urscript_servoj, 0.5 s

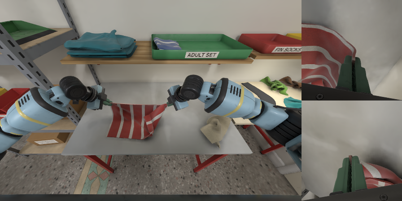R joints 98 35 -75 103 59 -74 -47, 583 -105 879, 41 24 -88, -82 -33 -47, 3. L joints 81 49 -52 104 64 -74 -48, 586 234 878, 41 -29 -87, 91 2 42, 3. Torso joints 394. Base. Head 0 46. Camera 200 0 1299, 70 0 -72, 0 -100 0
servoj([1.7125, 0.6074, -1.3081, 1.7899, 1.0271, -1.2878, -0.8193]) # right
rq_move(248) # right
servoj([1.4113, 0.8504, -0.9010, 1.8178, 1.1154, -1.2897, -0.8349]) # left
rq_move(249) # left
set_torso([0.394])
set_base([0.000, 0.000, 0.0000])
set_head([0.0016, 0.7988])

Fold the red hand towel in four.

servoj([1.7488, 0.6530, -1.2588, 1.9579, 1.0334, -1.4126, -0.5088]) # right
rq_move(242) # right
servoj([1.4513, 0.9088, -0.8812, 2.0119, 1.0781, -1.4044, -0.7009]) # left
rq_move(251) # left
set_head([0.0016, 0.7999])
